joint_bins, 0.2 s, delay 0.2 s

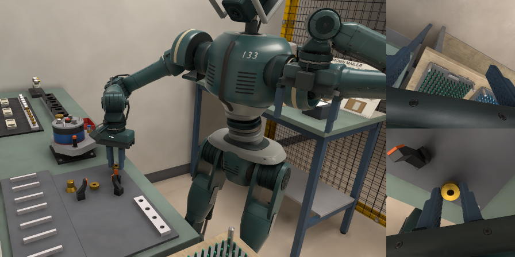R joints 42 48 -53 115 -118 100 28, 395 -219 34, 0 0 -100, 44 -90 0, 26. L joints 131 80 -94 137 -57 109 -118, 253 291 302, 0 0 -100, 0 100 0, 110. Torso joints 467. Base. Camera 934 519 536, -72 -58 -38, -64 76 6

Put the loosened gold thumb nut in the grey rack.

129 128 128 128 128 129 129 0 128 128 128 128 128 128 128 255 128 128 128 128
